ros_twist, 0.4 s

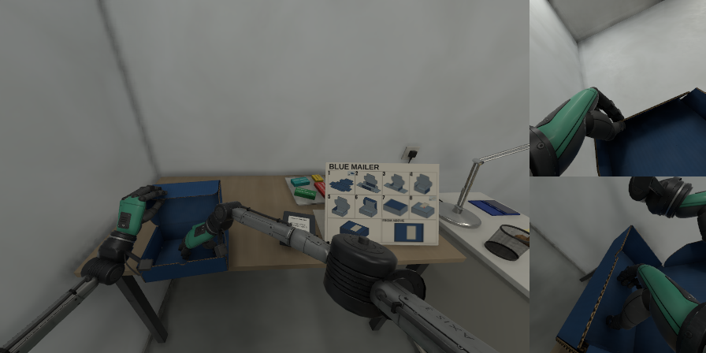R 561 156 767, 17 2 -99, -4 100 1, 72, tips 10 6 124, 20 96 125, 4 91 125, -12 93 122, -28 94 107. L 636 259 962, 93 -34 -13, -13 2 -99, 0, tips 14 -38 124, 19 -51 125, 5 -53 125, -13 -54 122, -29 -51 110. Base. Camera 159 -10 1290, 86 -9 -50, -9 -100 1

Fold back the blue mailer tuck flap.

right_twist: {linear: {x: 0.000, y: 0.000, z: 0.000}, angular: {x: 0.00, y: 0.00, z: 0.00}}
right_gripper: {position: 0.074}
right_thumb: {thumb_x: 0.000, thumb_y: 0.000, thumb_z: 0.000}
right_index: {index_x: 0.000, index_y: 0.000, index_z: 0.000}
right_middle: {middle_x: 0.000, middle_y: 0.000, middle_z: 0.000}
right_ring: {ring_x: 0.000, ring_y: 0.000, ring_z: 0.000}
right_little: {little_x: 0.000, little_y: 0.000, little_z: 0.000}
left_twist: {linear: {x: 0.000, y: 0.002, z: 0.001}, angular: {x: 0.01, y: -0.01, z: 0.00}}
left_gripper: {position: 0.004}
left_thumb: {thumb_x: -0.002, thumb_y: 0.034, thumb_z: 0.007}
left_index: {index_x: 0.001, index_y: -0.020, index_z: 0.005}
left_middle: {middle_x: 0.000, middle_y: -0.015, middle_z: 0.002}
left_ring: {ring_x: -0.001, ring_y: -0.016, ring_z: 0.002}
left_little: {little_x: 0.001, little_y: -0.008, little_z: -0.001}
cmd_vel: {linear: {x: 0.000, y: 0.000}, angular: {z: 0.000}}
